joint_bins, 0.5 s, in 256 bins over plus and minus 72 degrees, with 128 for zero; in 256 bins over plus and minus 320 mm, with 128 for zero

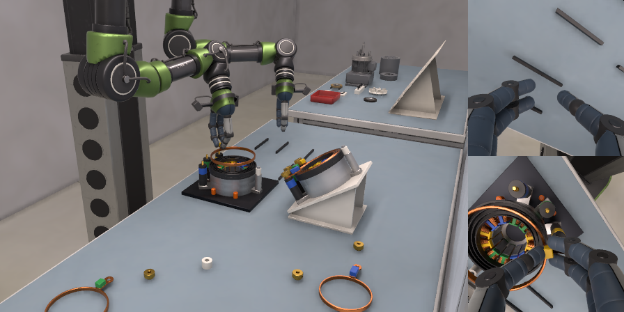R joints -67 -17 111 -37 -110 -74, 231 -26 920, -2 -1 -100, -66 75 1, 2, tips 0 -9 145, 12 11 146, -12 10 146. L joints 22 -14 105 40 -96 83, 362 259 892, 0 0 -100, 22 -98 0, 26, tips 0 22 146, 12 -21 147, -12 -21 147. Torso joints 782. Base. Camera 548 -1153 1365, -22 90 -38, 97 24 0

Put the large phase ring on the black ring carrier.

128 128 124 129 130 130 0 128 128 128 128 128 128 128 128 128 128 128 128 128 128 128 52 128 128 128 128 128 128 128 128 128 128 128 128 128
